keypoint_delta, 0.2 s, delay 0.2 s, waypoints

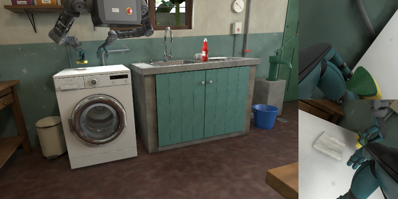R -445 69 1768, -7 100 2, -96 -7 26, 76, tips 15 1 124, 21 92 126, 4 92 125, -12 93 122. L -679 96 1894, -1 100 0, -17 0 -99, 27, tips 17 -6 124, 22 -47 125, 4 -48 126, -13 -50 123. Base. Camera 1023, -2 28 96, 100 5 0

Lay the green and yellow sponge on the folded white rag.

R500500500504500499495499501t500500500i500500500m500500500r500500500 L507492468496499517507499483t499484499i498505498m501504498r501502499 B500500500
